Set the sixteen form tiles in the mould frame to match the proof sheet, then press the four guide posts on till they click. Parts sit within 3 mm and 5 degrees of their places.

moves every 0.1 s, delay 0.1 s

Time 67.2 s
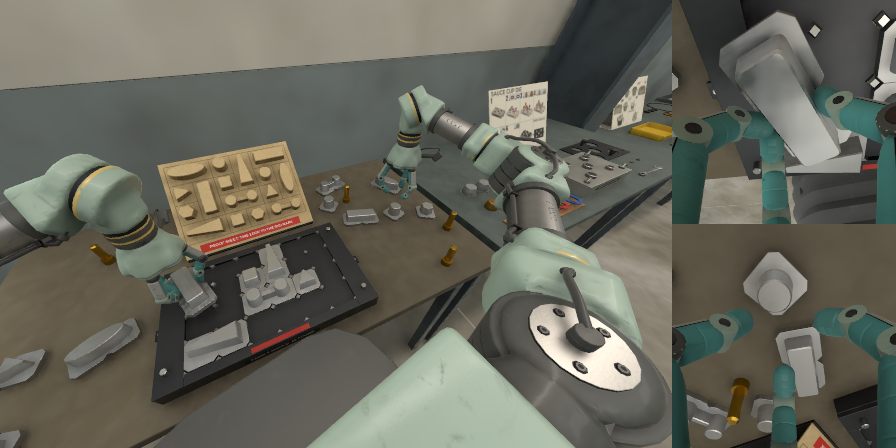C544 R548600399500600499442500419049t500467646i528516646m472516646e588553342 L421600314500600500568500573024t500530647i505486640m494486641e376549258

hold
hold
hold
hold
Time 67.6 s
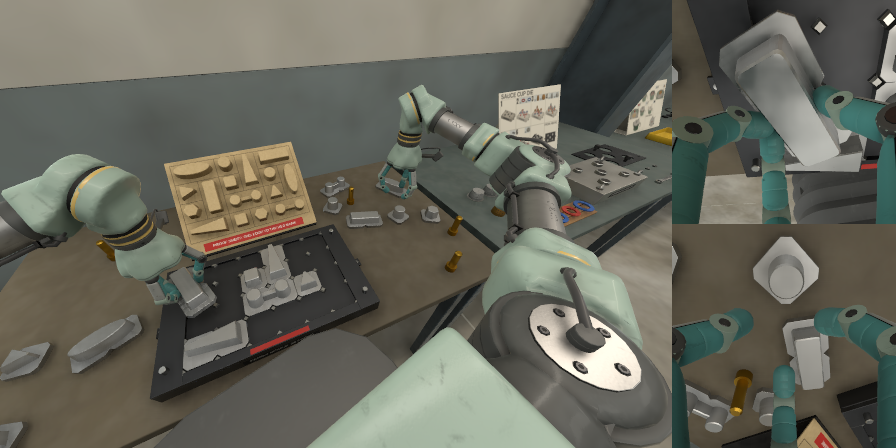C543 R548599399501600500442500419049t500467646i528516646m472516646e589553343 L421600314500600500568500573024t500530647i505486640m494486641e377549259

hold
hold
hold
hold
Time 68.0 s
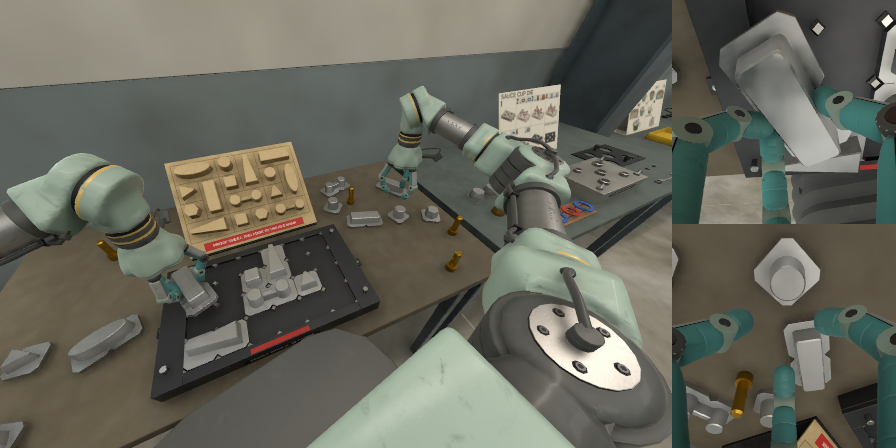C544 R549600400500600499442500419049t500467646i528516646m472516646e589553343 L421600314500600500568500573024t500530647i505486640m494486641e377549259

R500502497t500502500i498499500m502499500 L502498498500502500500
R503508498t500506499i492495498m508495498 L507498499500505500500
R509519497t500502500i498499500m502499500 L517499501500513500500
R514525496t500507498i490495497m509494497 L525500503500521500500
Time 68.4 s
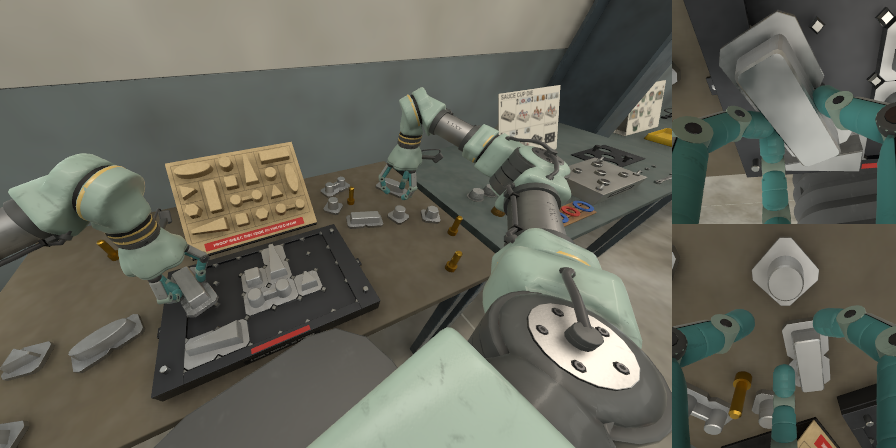C543 R549601400500600500442500419045t500470646i526515646m474515646e590554343 L422600314500600500570500571024t500530647i505486640m494486641e378549260

R514524495501501500500t500499501i502502501m497501501 L531506503500526499500
R510516496t500498501 L531512503501526499500
R504507497i505503502m495503502 L524519501501520499500
L514520500501513499500
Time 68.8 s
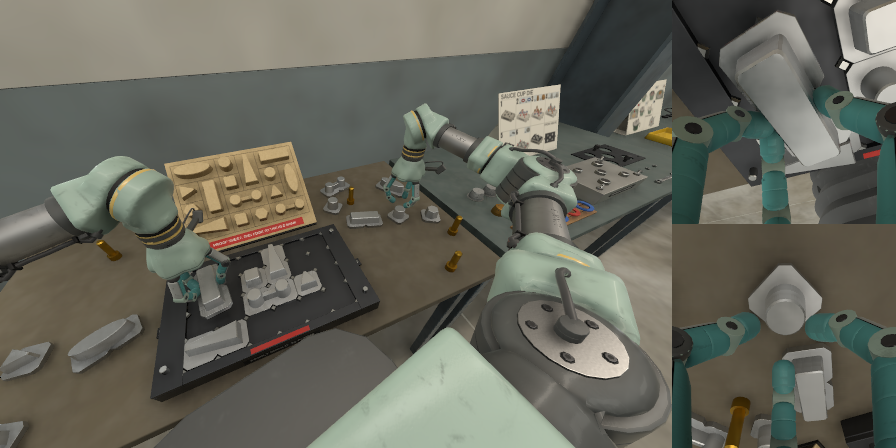C544 R553610398500600500441500419039t500472646i523514646m476513646e593557340 L432603316500600500587500549024t500530647i505486640m494486641e382549266

L506515499
L502508499500502500500
L500502499
hold
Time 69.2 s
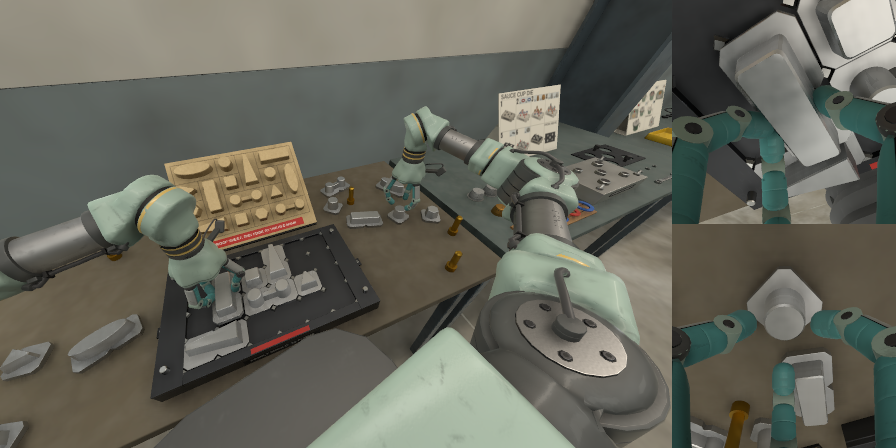C544 R554610398500600500441501419044t500470646i526515647m474515647e594558340 L436609316501600500592499538024t500530647i505486640m494486641e384553268

L500498498
hold
R500498498
hold
R500501498 L500498499
R500505498
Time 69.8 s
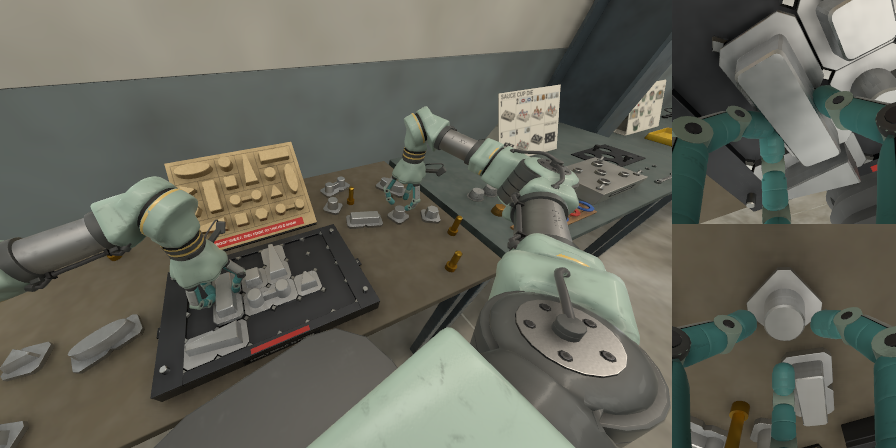C543 R554610398500600500441501419044t500470646i526515647m474515647e594558340 L436610316501600500592500539024t500530647i505486640m494486641e384553268

R500513498 L500501499
R500518498 L500504499
R500517499 L500506499
R500512499 L501506498500500499500
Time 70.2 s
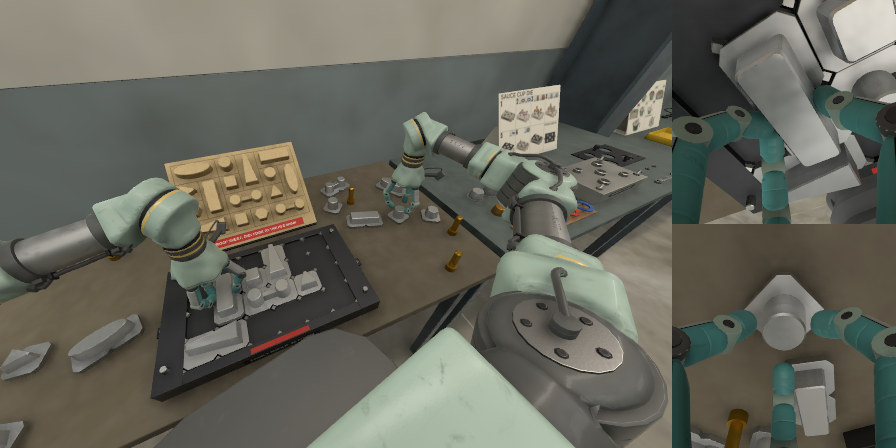C543 R554614398501600500441501419044t500470646i526515647m474515647e594559340 L436610316501600500592500539024t500530647i505486640m494486641e384553268

L501504498
L500503498
hold
R500498498
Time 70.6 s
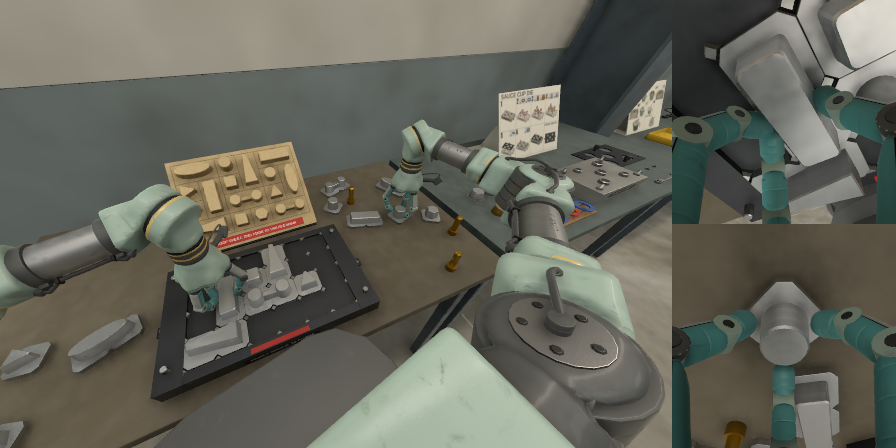C544 R554618398500600500441501419044t500470646i526515647m474515647e594561339 L436613316501600500592499539025t500530647i505486640m494486641e384555268

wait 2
Rt500508500i493496500m507496500 L500499499t500481493i490510493m510510493
R499499498t500511500i490494500m511494500 L500498499t500499500i499500500m501500500
Rt500511500i490494500m511494500 L500495498t500502500i501499500m499499500
Rt500503498i495497497m506497497 L499490498t500503500i502499500m498499500
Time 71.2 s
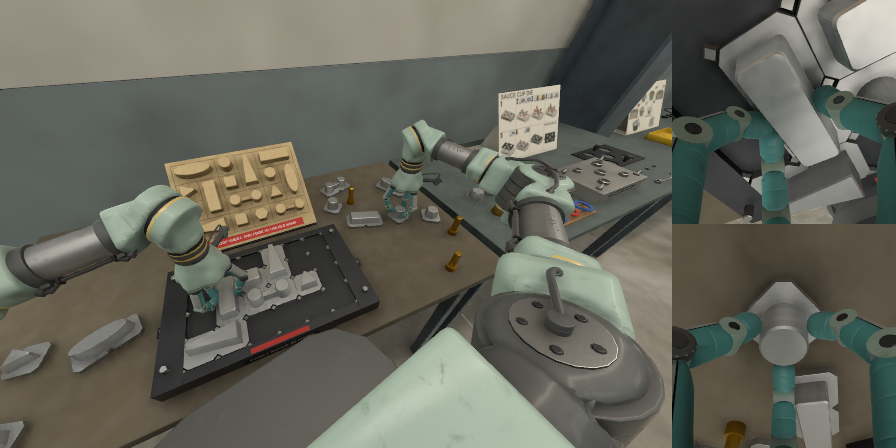C543 R554618398500600500441501419034t500476647i521513647m478512647e594561339 L436613317501600500592499539026t500531647i505485641m493485641e384555268

Rt500511494i485491491m516491491 L497481497500497500500t500503500i503499500m497499500
Rt500520488i474485482m527485481 L493473496500493500500t500507499i513496502m488496502
R500496499t500525486i469483478m531482477 L484472493500484500500i519496504m483496504e492488491
R500490498m531482478 L474476490500476500500t500502499i519497504m482498504e486495484
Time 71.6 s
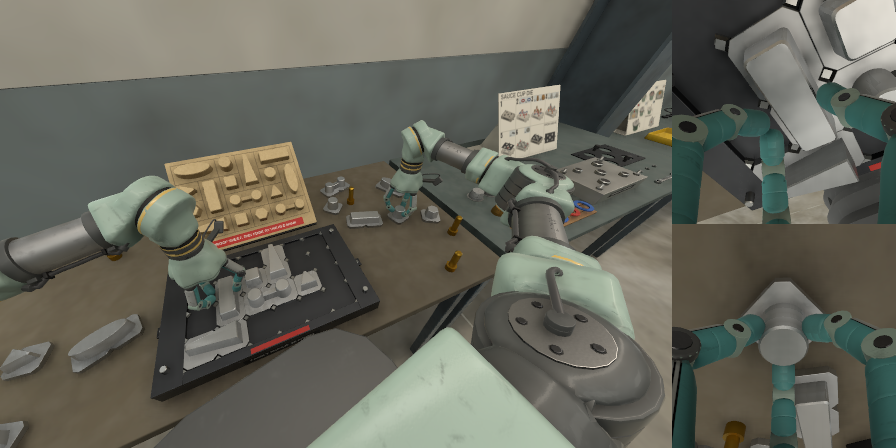C543 R554618398500600500441501419031t500476646i520511646m480511647e594561339 L435609316501600500592499540031t500534647i508484641m491484641e384552267

R497478495t500525487i469483478 L466486486499468500500t500498500i514499503m487499503
R493466490500501500500t500525486m531481477 L461493484499463500500i508500502m492500502
R483459478500502500500t500526485i467481475m533480475 L460498483499461500500i505500501
R472459465500504500500t500527485i466481475 L459499484500460501500m497500500
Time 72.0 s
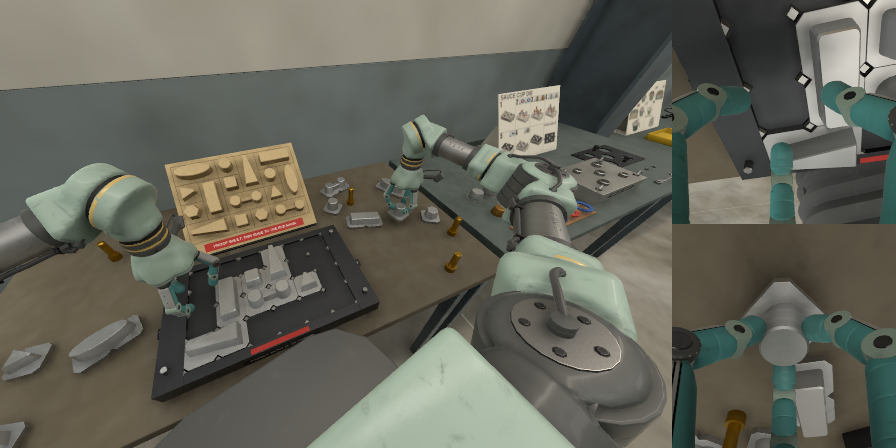C544 R553614397500600500441501419029t500478645i520511646m480511646e594559339 L424603312501600500571499571054t500537646i529481646m471482646e377552259

R461469453500505500500 L460499484500460501500m498500500
R453481446500506500500 L460500484500460501500
R448491444499507500500 L460499484500461500500
R444496446499507500500 L459499485500461500500
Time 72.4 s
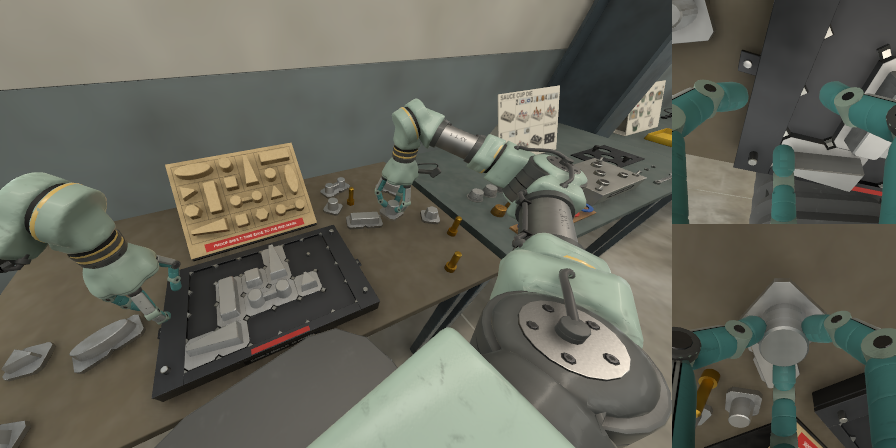C543 R541602383501600501437501423029t500478645i520511646m480511646e595556339 L410603307501600500527500596057t500536646i531481646m469482646e371554249

R441498448499507500500 L459499484500461500500
R438499451500507500500 L459499485500460500500
R437499453500506501500 L460500484499460501500e492508478
R435498456500506501500e442510524 L461503484499461501500
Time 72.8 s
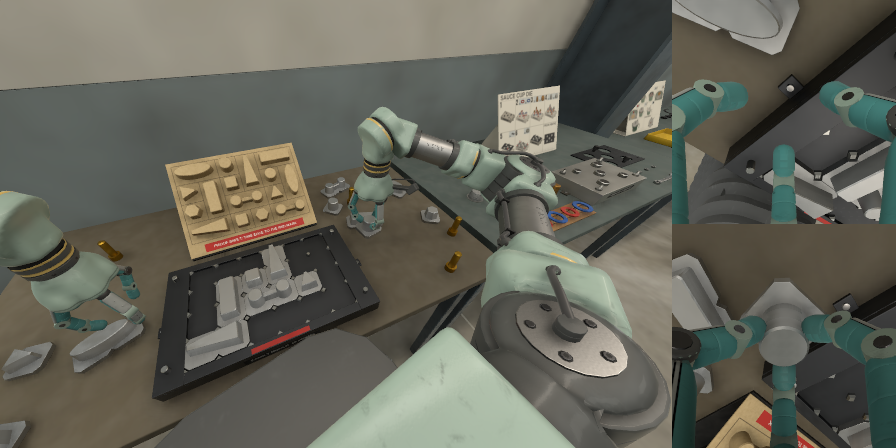C543 R520602365501600501430501429029t500478645i520511646m480511646e585559345 L395603302501600500478500598057t500536646i531481646m468482646e366556238

R434498460499506501500e436506522 L464509485500465500500
R433498463499507500500e430499519 L469514488500470500500
R435500467499506500500e430500514 L478520491500479500500
R439503471500506500500e434501509 L488522495500488501500
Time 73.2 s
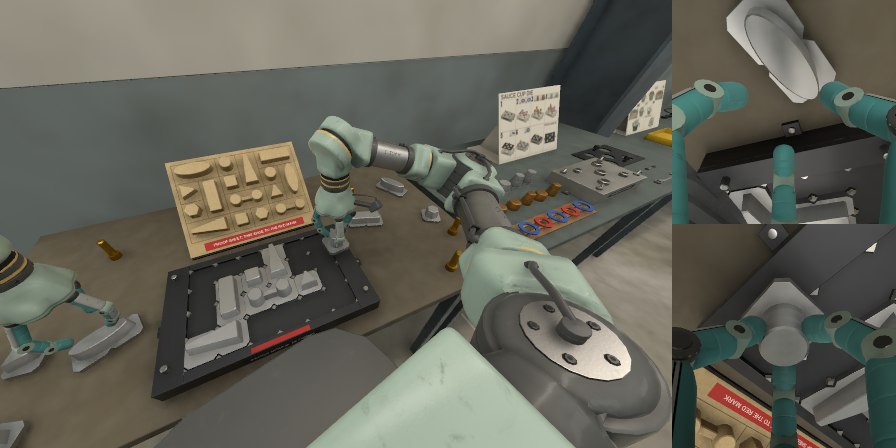C543 R496601350501600500424501434029t500478645i520511646m480511646e564561353 L382605297501600500437501578057t500536646i531481646m468482646e364559230

R454510479e452503505 L495517497500494501500
R469514487500503501500e467505501 L499509499
R486514494 L501503499
R496509498500501501500
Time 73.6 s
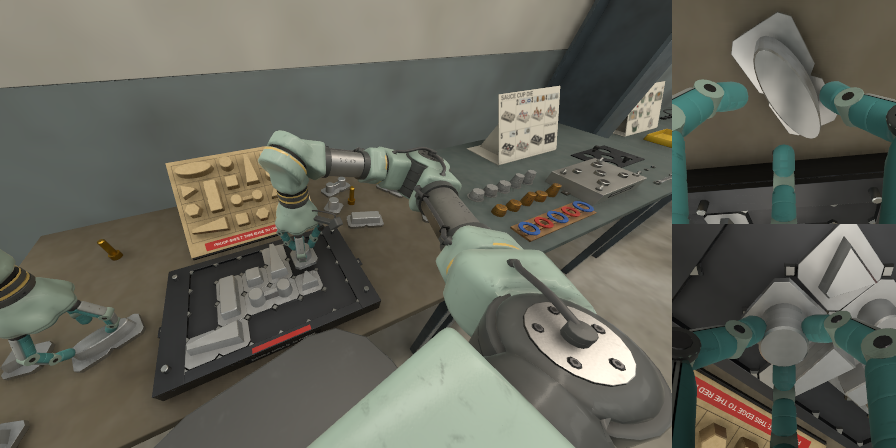C543 R478604342501600500421501439029t500478645i520511646m480511646e545561356 L379612296501600500428501570057t500536646i531481646m468482646e364564228

R501504499
hold
hold
hold
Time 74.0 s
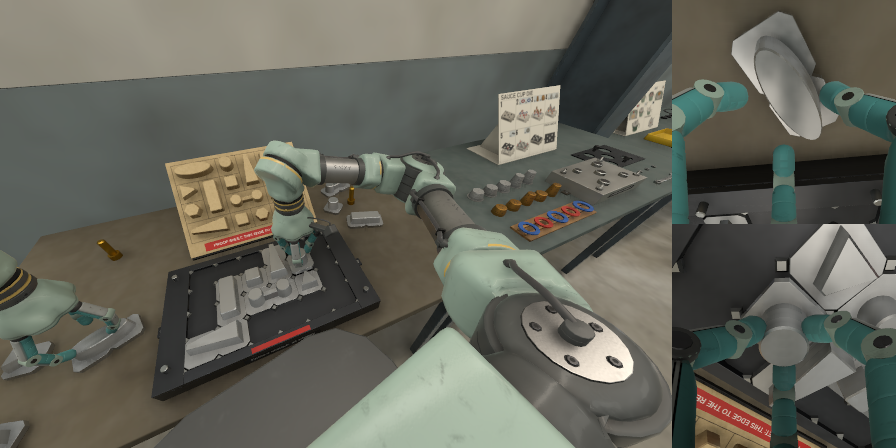C543 R477607342501600500420501440029t500478645i520511646m480511646e543563356 L378612296500600500429500570057t500536646i531481646m468482646e364564228

hold
Ri466482475m532479475
R502499500 L503498500
hold
R502499500
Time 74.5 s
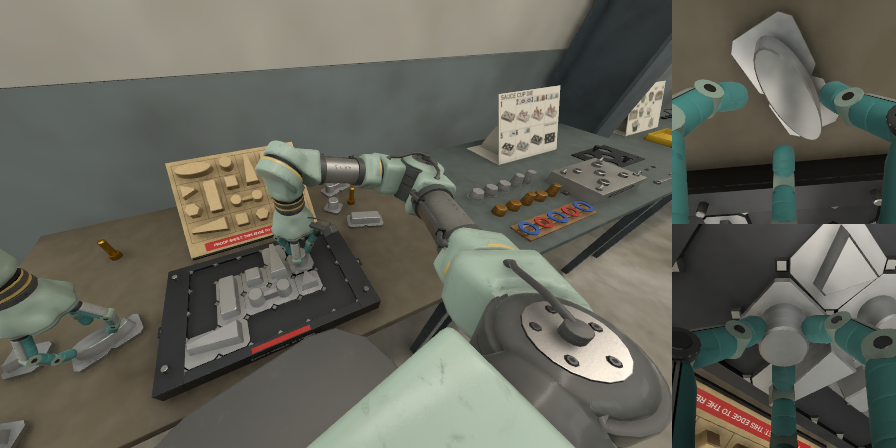C543 R477607342501600500420501440029t500478645i519511646m480511646e544563356 L379612296500600500429500570057t500536646i531481646m468482646e364564228

L501499500
hold
R501498499
hold
R501498499500501500500 L501501499
R501500500500502500500 L501505499500501500500
R501502500 L501512500
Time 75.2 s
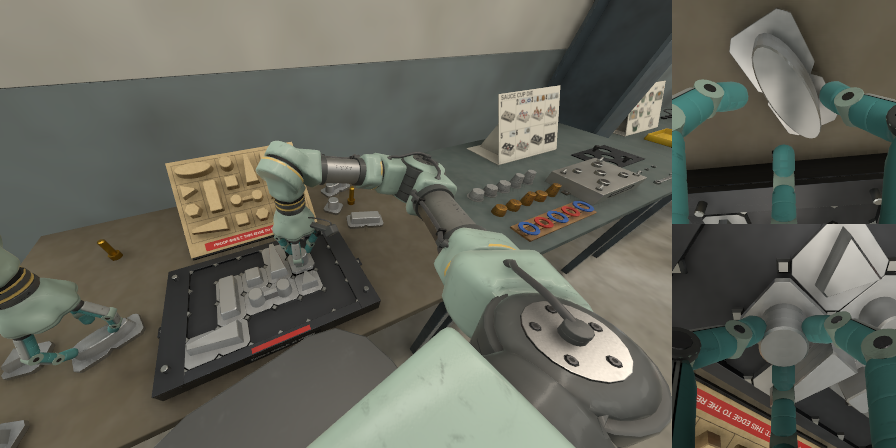C543 R477607342501600500420501440029t500478645i519511646m480511646e544563355 L379612297500600500429500570057t500536646i531481646m468482646e364564228

R501505499 L501518500
R501506499500501500500 L501517500
R501506498 L501512499
R501504499 L501505499
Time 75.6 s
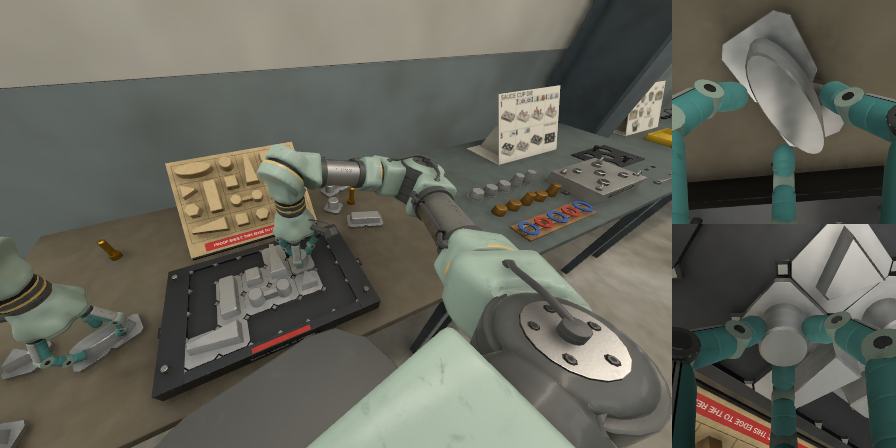C543 R477609342501600500419501441029t500478645i519511646m480511646e544565355 L379617297500600500429501571057t500536646i531481646m468482646e365567228

R501503498
hold
R501500499
hold
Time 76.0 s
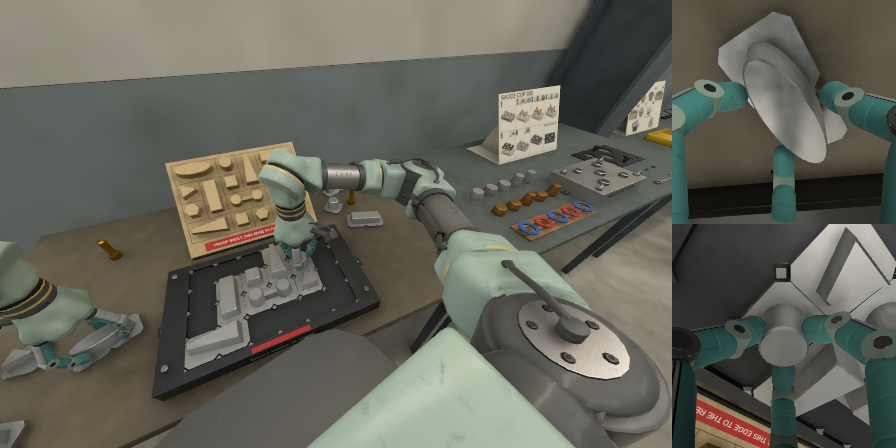C543 R477611342501600500419501442029t500478645i519511645m480511646e544566355 L379620297500600500429500571057t500536646i531481646m468482646e365568228

hold
Rt500514494i482490490m518488490 L500499499t500492500i494504500m507504500
R500498499t500499500i499500500m501500500 Lt500488500i491506500m510506500
R500495499t500498500i501501500m499501500 L500499499500499500500t500488500i491506500m510506500
R501490501t500498500i502501500m498501500 L501499499t500499500i500501500m501501500
R503480507500498500500t500497500i503502500m498501500 Lt500489495i487509494m513509494
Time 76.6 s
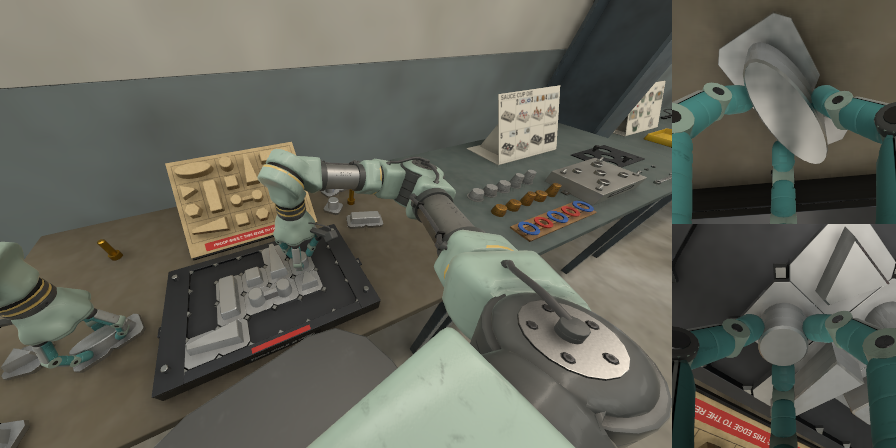C543 R477611342501600500419501442033t500475646i521512646m478512646e544566355 L379620297500600500429500571045t500530648i526484647m474484647e365568228

R506472516500496500500m497501500 Lt500477489i473517485m527518484
R511473533500492500500t500498500i503502500m497502500 Lt500469483i465522476m534522475
R516480550500488501500t500498500i503501500m497502500 Lt500469484i473521481m527522480
R520489564500485501500m498502500 L500496500t500467482i485522486m516523486
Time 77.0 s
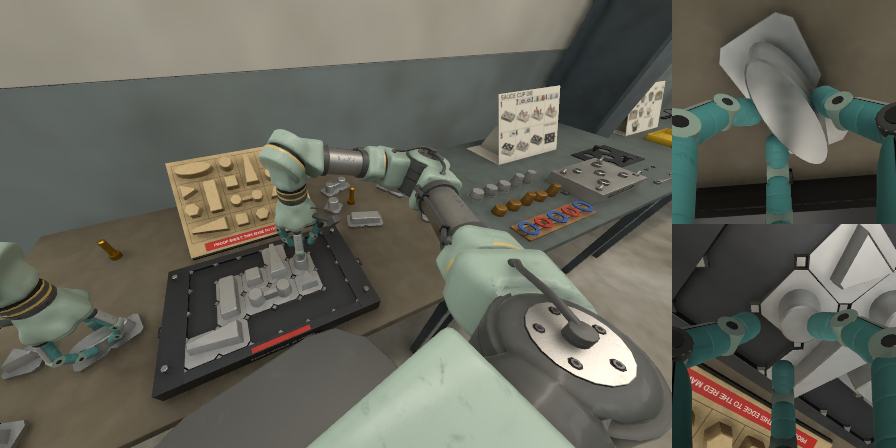C543 R479603347501600500422501438039t500473646i524514646m476513646e546559356 L379620297500600500429501570031t500530647i513484642m488484642e365569228

R522495570500483500500t500498501i502501500 L501491500t500469484i495522492m505523492
R523498573501482500500t500498501 L503479502500501500500i496523492m504524492
R523499573501482500500 L507466504501502500500t500468483i497524492m503524492
R524499574501482500500 L519454513501505500500i498523492m502524492
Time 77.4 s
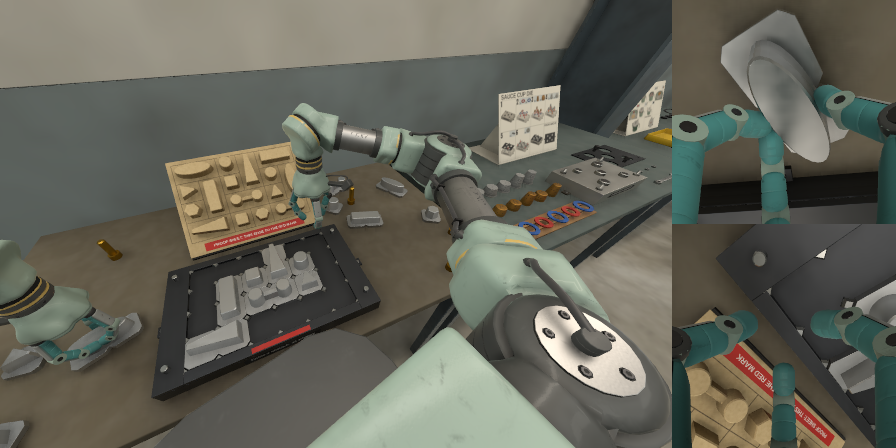C543 R486601372501600499436500423044t500470646i526515646m474515646e554552355 L379618297500600500429501570026t500531647i507486640m494486640e365567228

R524501572501482500500 L532451523500508500500i499523493m501524493
R522507568501483500500 L546457536500511500500i500523493m500524493
R519514561501485500500 L554469543500513500500t500465482i501524493m499525493
R513521544501489500500 L559482547500514500500i502524494m498525494
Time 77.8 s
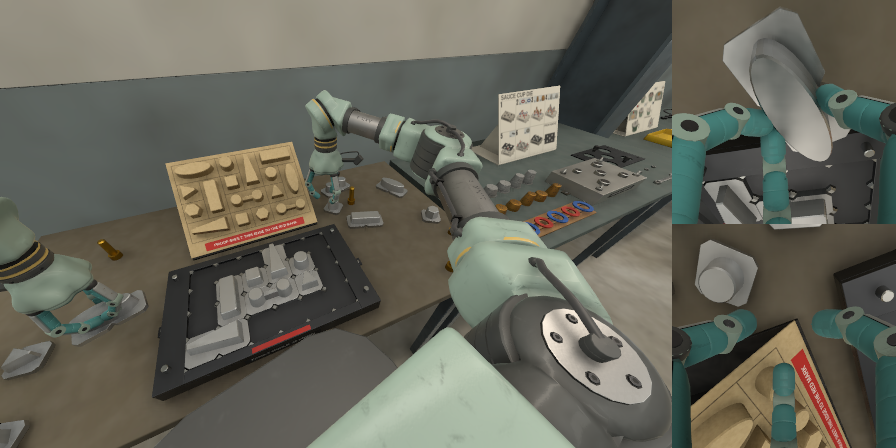C543 R494601398500600499454499411045t500470647i526515646m474515646e551548356 L389602304501600500435500576026t500533647i507487640m493487640e367557239

R508523526501493500500 L560491547500515500500i503524494m497525494e536497562
R504518509 L559496545500515500500i504524494m496526494e539499558
R501510501 L556500542501514500500
R500504498 L546506534501511500500t500464481i504525494m495525494
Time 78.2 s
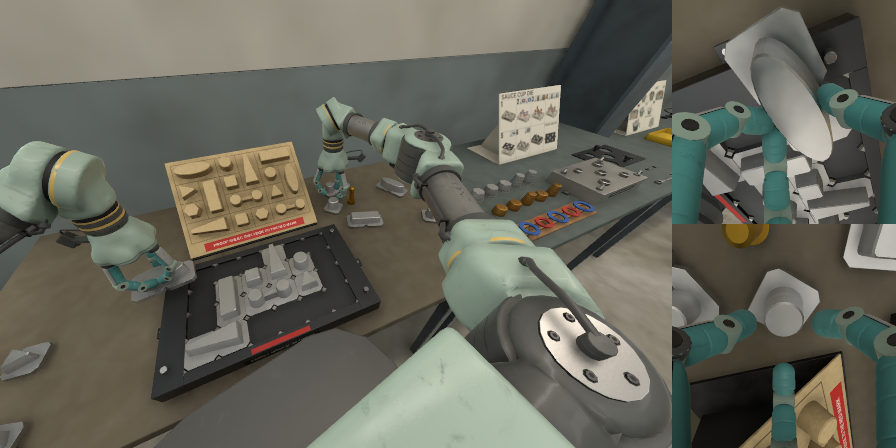C544 R498609410500600499464499407045t500470647i526515646m474515646e543551356 L410598321501600499450501587026t500533647i508488641m493488641e378554260

L534512525501508500500
L518519514501505500500
L507521505
L501517500
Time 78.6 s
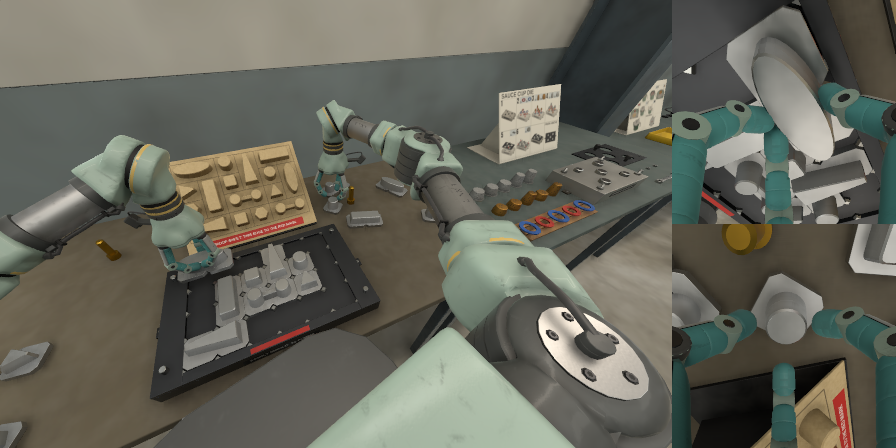C544 R498610411500600500464500407045t500470647i526515646m474515646e543552356 L423602332500600499461501592026t500534647i508489641m492489641e389556271

L500509498
hold
hold
L500498499i505524494m495524494
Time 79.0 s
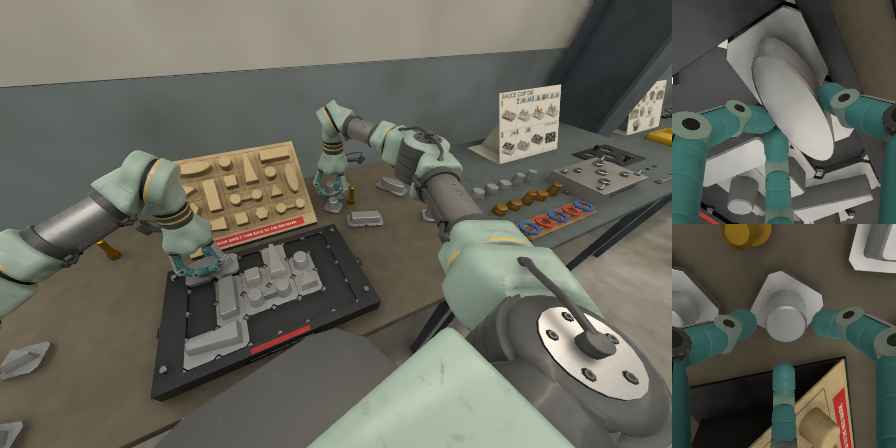C544 R498610411500600500464500407045t500470647i526515646m474515646e543552356 L424608332500600500461500592026t500534647i508489641m492489641e389559272

hold
L500498498
hold
hold
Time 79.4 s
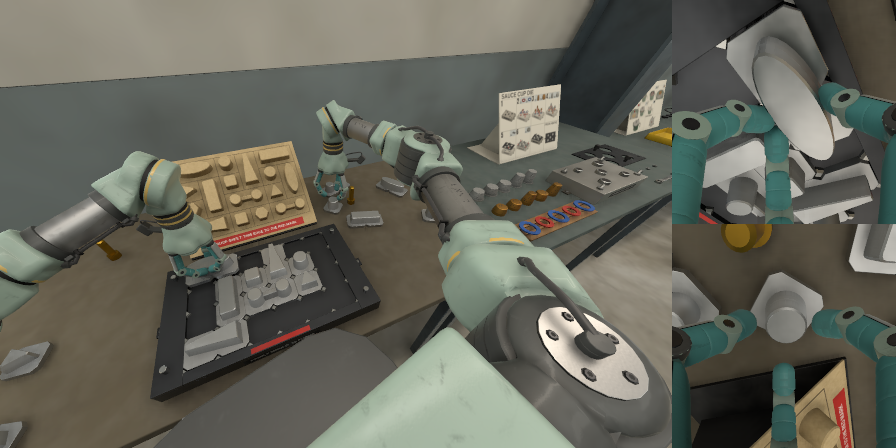C544 R498610411500600500464500407045t500470647i526515646m474515646e543552356 L424608332500600500461500592026t500534647i509489641m492489641e389559272

R499498496 Lt500462480i505523495
R499497496
hold
hold
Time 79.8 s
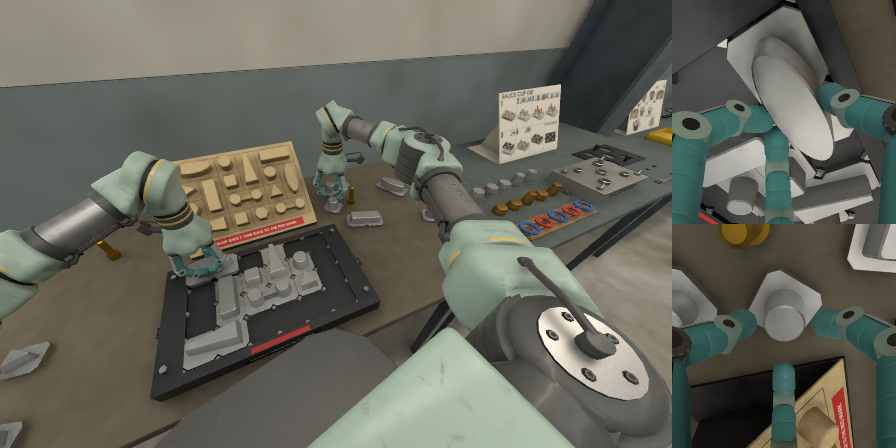C544 R498610410500600500464500407045t500470647i526515646m474515646e543552356 L424608332500600500461500592026t500534647i509489641m492489641e389559272

hold
R500501497 L500497498
R500505497
R500513497 L500500497
R500518498 L500504498
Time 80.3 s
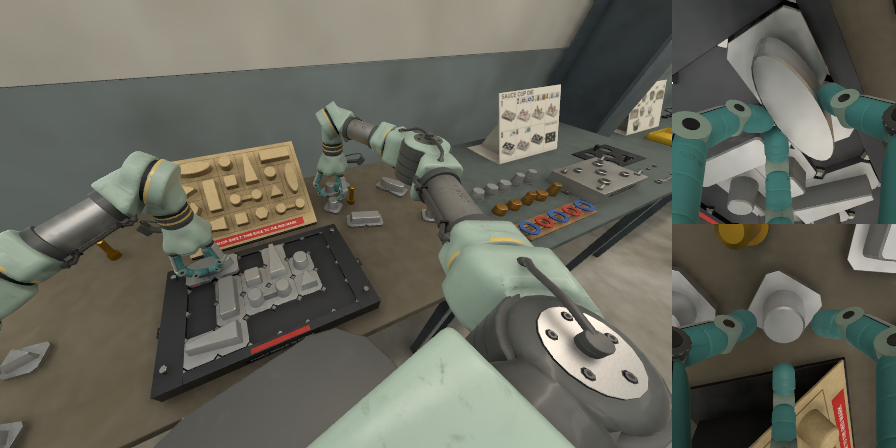C544 R498611410500600500464500407045t500470647i526515646m474515646e543552356 L424608332500600500461500592026t500534647i509489641m492489641e389559272

R501517498 L500506498499500500500
R500511498 L499506499498500500500
R500504498 L499504499497500500500
L500503499497500500500
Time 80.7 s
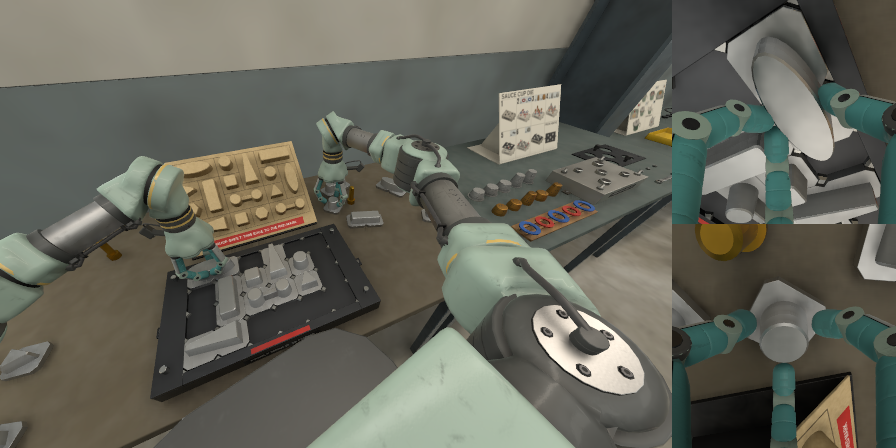C544 R498617410500600500464500407045t500470647i526515646m474515646e543556355 L424611332500600498461502592026t500534647i509489641m492489641e389561272

L500500499
hold
hold
R500499498t500504500i497498500m503498500 L500499498t500470487i502517497m497517497
Rt500512500i491494500m510494500 L500498498t500489497i500504499m500504499
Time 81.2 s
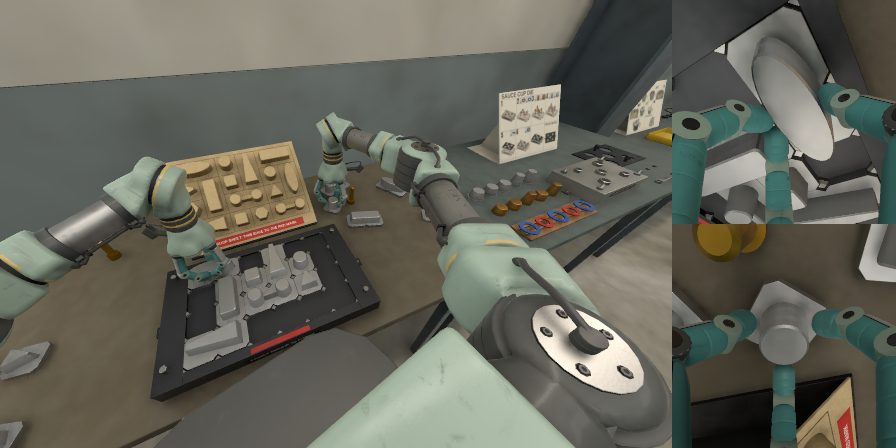C544 R498618410500600500464500407045t500470647i526515646m474515646e543556356 L424611332500600496461504592026t500534647i509489641m492489641e390560273

Rt500512500i491494500 L500495498t500501500i501500500m499500500
Rt500508500i490494500m509495500 L499490498t500502500i502499500m498499500
Rt500506497i493496497m507496496 L498480498t500503500i504499500m496499500
Rt500517490i479488487m522487486 L495474496500499500500t500504499i504498500m496498500
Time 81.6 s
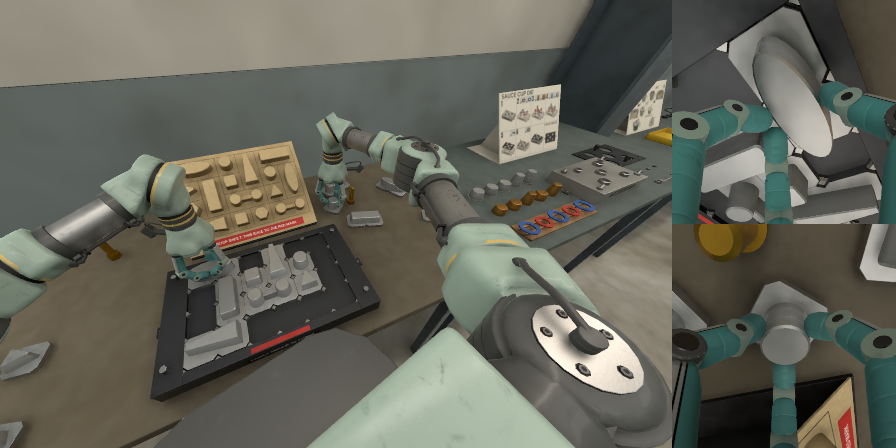C544 R498618410500600500464500407032t500477648i521512648m479512648e543556356 L424610332500600496461504592029t500536647i510488641m490488641e390560273

R500497498t500528483i468482476m533481475 L484475491500496500500t500505500i514495503m485495503
R500491497t500530482i466481474m535480473 L471481483500493500500t500501500i516495504m484495504e482494482
R499478496t500528483 L454489475501489500500t500497500i515496504m485496504
R498465492501499500500 L443495468501486500500t500496500i510498503m491498503
